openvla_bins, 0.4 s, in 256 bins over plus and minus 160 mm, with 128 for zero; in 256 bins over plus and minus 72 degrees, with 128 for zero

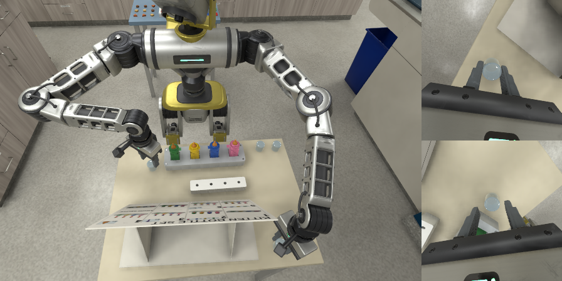R -223 71 827, -2 60 80, -83 -45 32, 50. L 212 315 687, -15 64 75, -42 -73 54, 33. Base. Camera 1614, 2 -59 -81

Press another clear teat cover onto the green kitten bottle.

128 128 128 128 128 128 116 124 68 137 121 113 133 58 128 128 128
